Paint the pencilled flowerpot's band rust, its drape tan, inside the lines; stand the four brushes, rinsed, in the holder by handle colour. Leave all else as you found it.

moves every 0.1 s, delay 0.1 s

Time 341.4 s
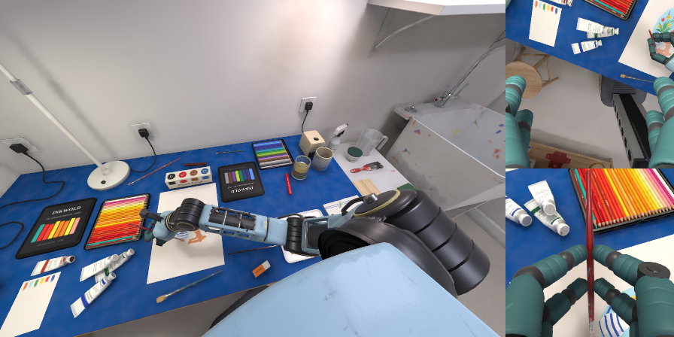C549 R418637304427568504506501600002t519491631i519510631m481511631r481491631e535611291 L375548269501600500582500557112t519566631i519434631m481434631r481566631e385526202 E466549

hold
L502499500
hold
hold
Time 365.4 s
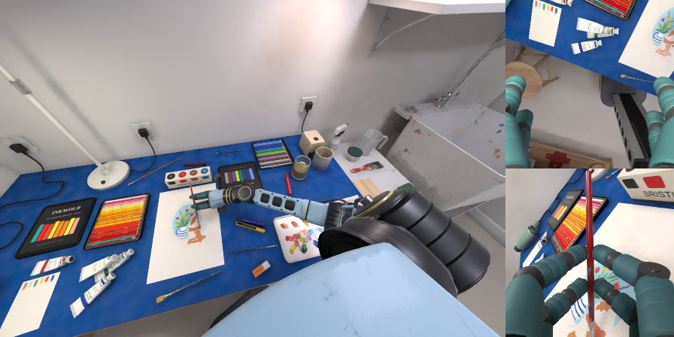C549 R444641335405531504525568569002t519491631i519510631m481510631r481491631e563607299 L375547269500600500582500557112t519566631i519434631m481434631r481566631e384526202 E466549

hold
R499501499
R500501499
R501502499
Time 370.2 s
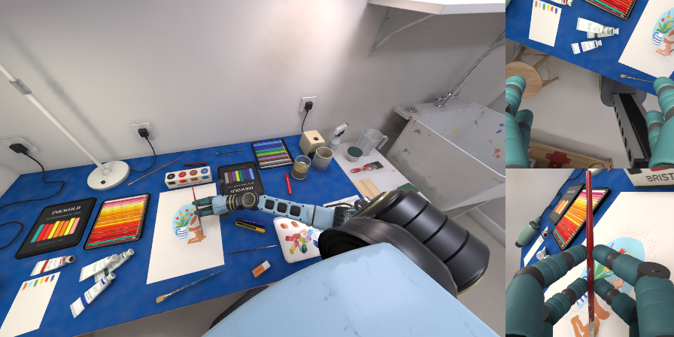C549 R448643330405531504525568569002t519491631i519510631m481510631r481491631e568607296 L375547270501600500582500557112t519566631i519434631m481434631r481566631e384526202 E466549

R500499496
R500499495
R500499495
R501499496
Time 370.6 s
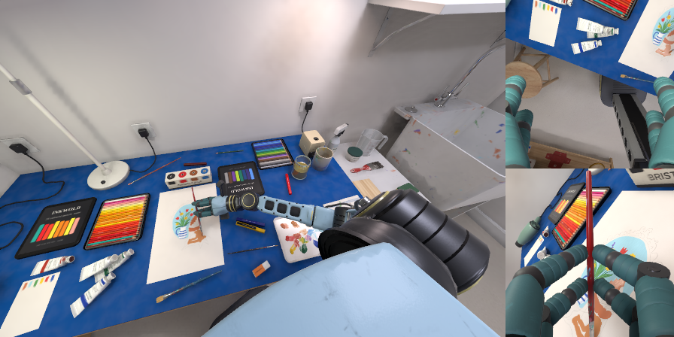C549 R447643329405531504526568569002t519491631i519510631m481510631r481491631e568607296 L375547269501600500582500557112t519566631i519434631m481434631r481566631e384526202 E466549

R502499497
R503499498
R504499499
R505499500
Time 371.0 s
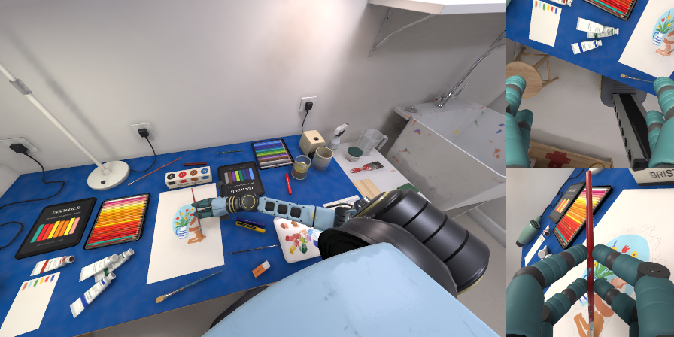C549 R448643328405531504525568569002t519491631i519510631m481510631r481491631e569607296 L375547270501600500582500557112t519566631i519434631m481434631r481566631e384526202 E466549

R505500500
R505500500
R503500498
R502499497
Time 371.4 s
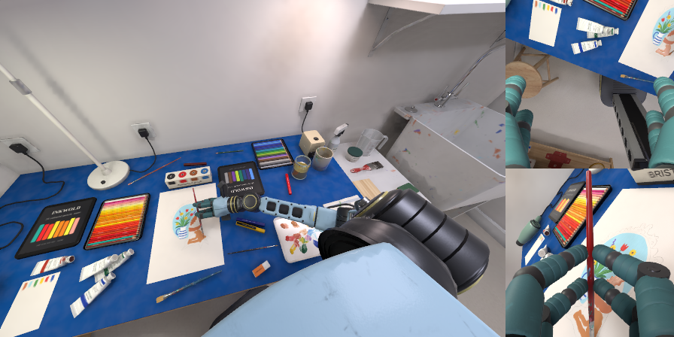C549 R449643328405531504525568569002t519491631i519510631m481510631r481491631e570606295 L375547270501600500582500557112t519566631i519434631m481434631r481566631e384526202 E466549

R501499495
R501499495
hold
hold
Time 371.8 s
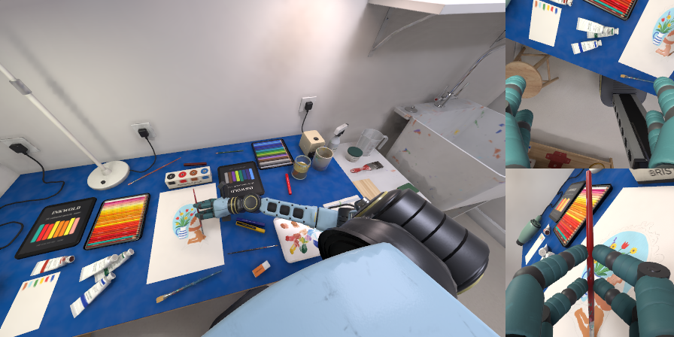C549 R449643327405531504526568569002t519491631i519510631m481510631r481491631e570606295 L375547270501600500582500557112t519566631i519434631m481434631r481566631e384526202 E466549

hold
hold
R502500498
R503499497
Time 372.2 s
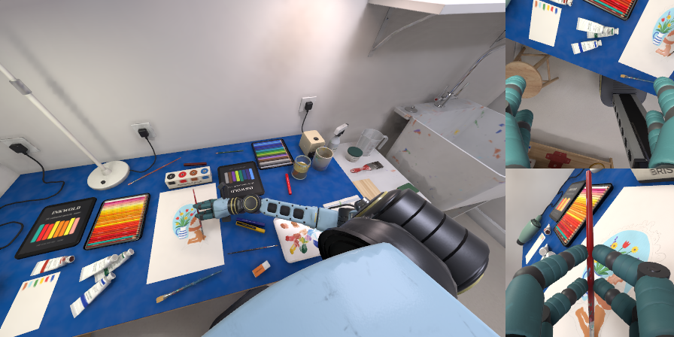C549 R449643326405531504525568569002t519491631i519510631m481510631r481491631e570606295 L375547270501600500582500557112t519566631i519434631m481434631r481566631e384526202 E466549

R504499497
R504499497
hold
R500500499
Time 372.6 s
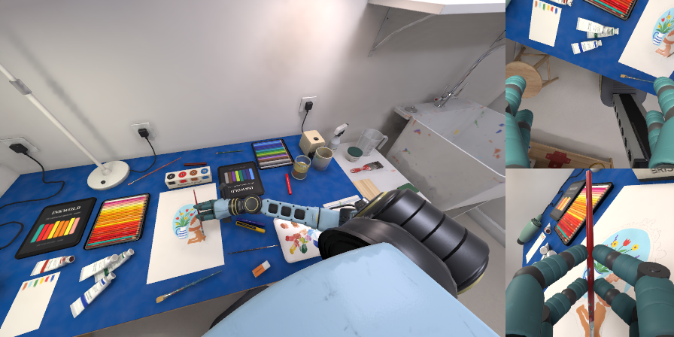C549 R450643326405531504526568569002t519491631i519510631m481510631r481491631e571606295 L375547270501600500582500557112t519566631i519434631m481434631r481566631e384526202 E466549

R499500500
R497499501
R497499500
R497498499
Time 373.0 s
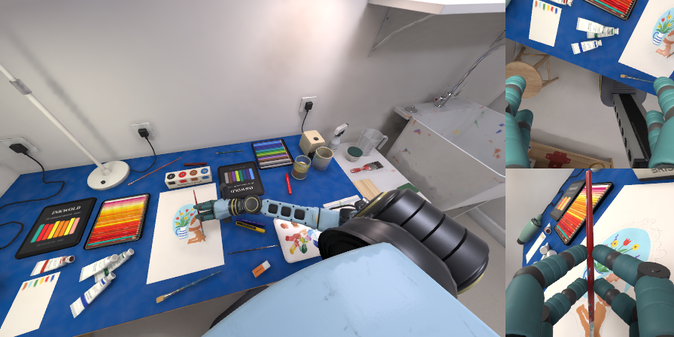C549 R450643326405531504525568569002t519491631i519510631m481510631r481491631e570606295 L375547270501600500582500557112t519566631i519434631m481434631r481566631e384526202 E466549

R497499498
R497498497
R497499497
R498499496
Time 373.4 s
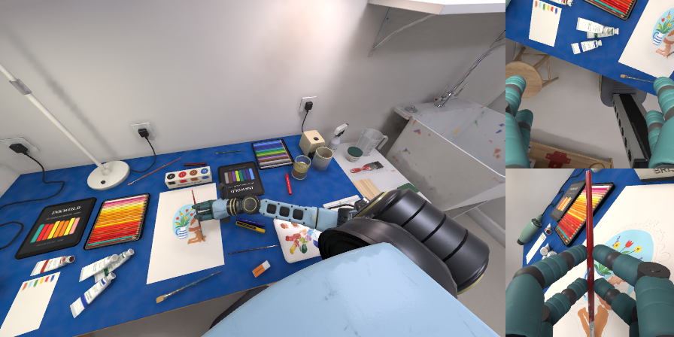C549 R448642325405531504525568569002t519491631i519510631m481510631r481491631e570606295 L375547270500600500582500557112t519566631i519434631m481434631r481566631e384526202 E466549

R499500496
R499500496
hold
hold
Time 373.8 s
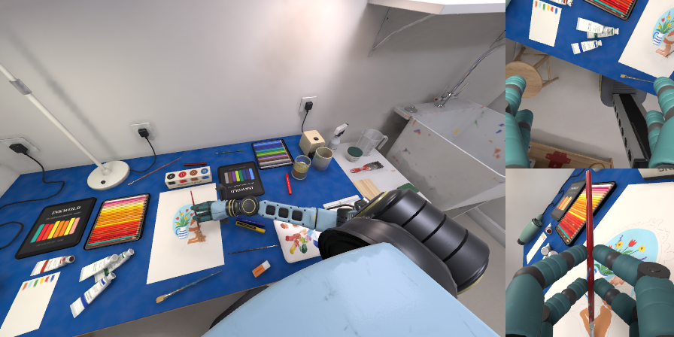C549 R447643324405531504525568569002t519491631i519510631m481510631r481491631e569607295 L375547270501600500582500557112t519566631i519434631m481434631r481566631e384526202 E466549

hold
R500500498
R500500497
R500500495e500499502
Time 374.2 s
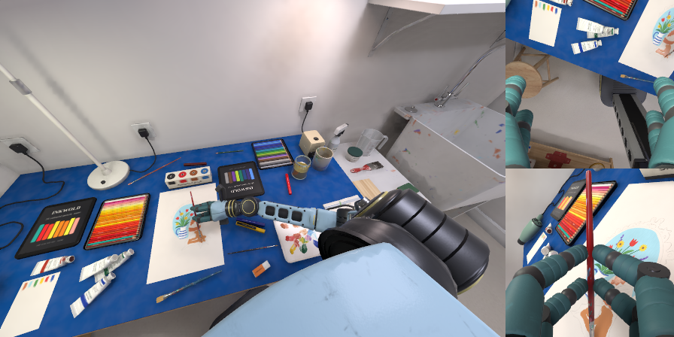C549 R447643324405531504525568569002t519491631i519510631m481510631r481491631e569607295 L375547270501600500582500557112t519566631i519434631m481434631r481566631e384526202 E466549

R500500495
R499500498
R498499501
R497499503
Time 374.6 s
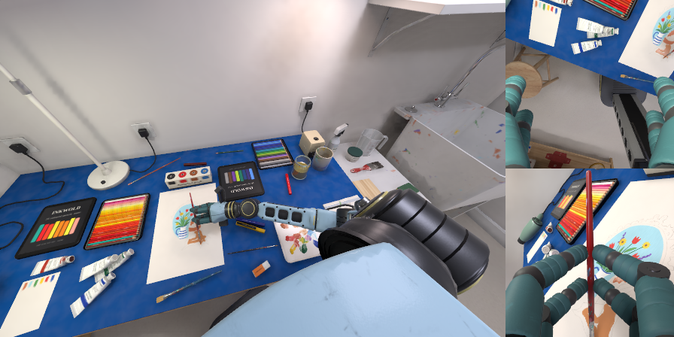C549 R447643323405531504525568569002t519491631i519510631m481510631r481491631e569607295 L375547270500600500582500557112t519566631i519434631m481434631r481566631e384526202 E466549

R497499503
R497500502
R497500501
R497500500
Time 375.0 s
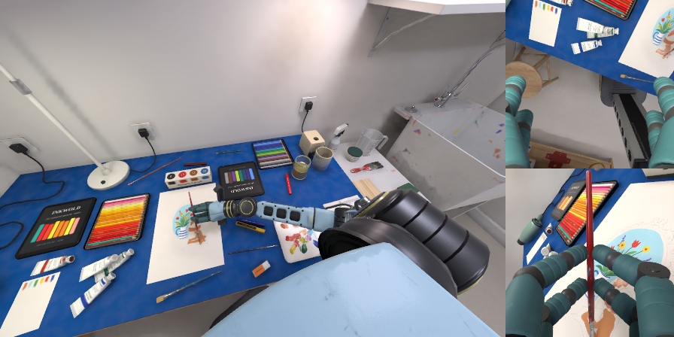C549 R446643324405531504525568569002t519491631i519510631m481510631r481491631e568607296 L375547270501600500582500557112t519566631i519434631m481434631r481566631e384526202 E466549

R497499500
R497499499
R496499499
R496499498
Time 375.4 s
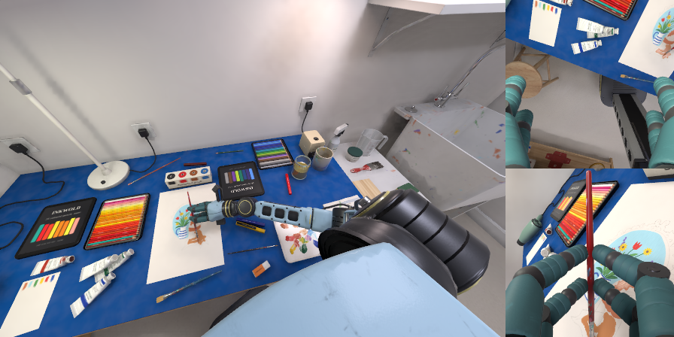C549 R444643324405531504525568569002t519491631i519510631m481510631r481491631e566607296 L375547270500600500582500557112t519566631i519434631m481434631r481566631e384526202 E466549

R497500498
hold
R500500498
hold
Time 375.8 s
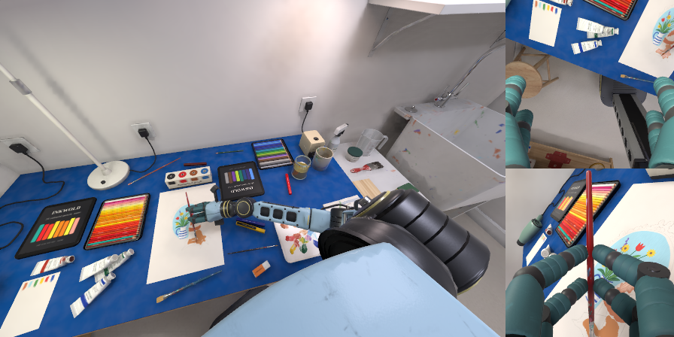C549 R443643323405531504525568569002t519491631i519510631m481510631r481491631e566608296 L375547269501600500582500557112t519566631i519434631m481434631r481566631e384526202 E466549

Ri500491496m500495498r500506497
hold
hold
R500499500
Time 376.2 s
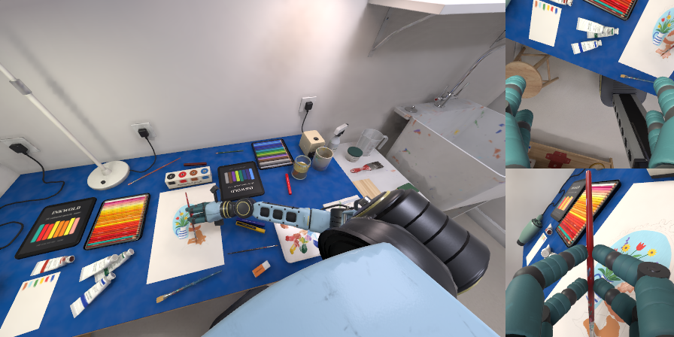C549 R443643323405531504525568569002t519491631i519509631m481510631r481491631e566608296 L375547270501600500582500557112t519566631i519434631m481434631r481566631e384526202 E466549

R499499499
R497499499
R497499498
R497499498
